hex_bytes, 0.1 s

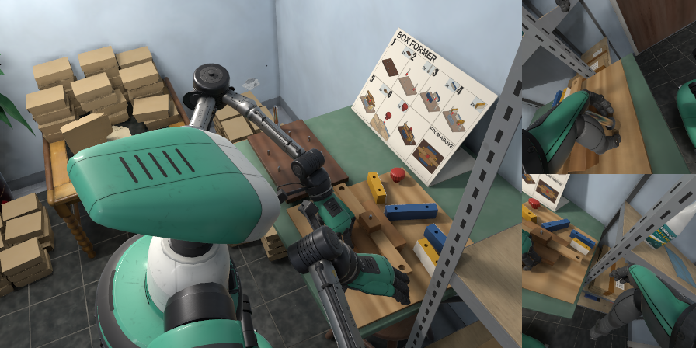R 137 737 409, 0 100 0, 98 0 20, 96, tips 15 -12 123, 21 106 124, 4 106 125, -13 107 122, -28 104 102. L 106 910 644, 0 100 0, -61 0 79, 42, tips 15 -19 124, 23 -75 125, 6 -76 125, -10 -40 66, -22 -39 60. Base. Camera 1743, -6 71 70, 100 8 0

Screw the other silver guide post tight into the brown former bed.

80080080080080080000080080080080080080080080080080080080080080080080080080080080080090F800800800800800800800800800800800800800800800800800800
